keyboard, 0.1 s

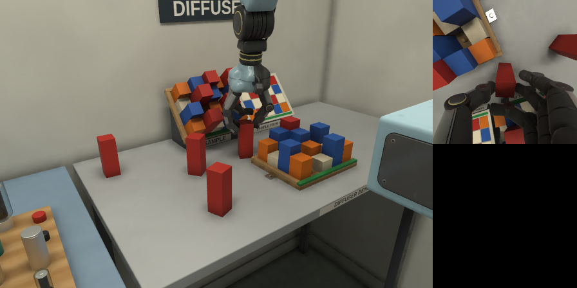R 81 314 880, -4 99 14, -99 -2 -12, 35, tips 0 -29 177, 30 37 178, 0 28 179, -30 -17 149. Base. Camera 1286, -1 40 92, 100 2 0

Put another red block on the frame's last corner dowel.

> r1 x15
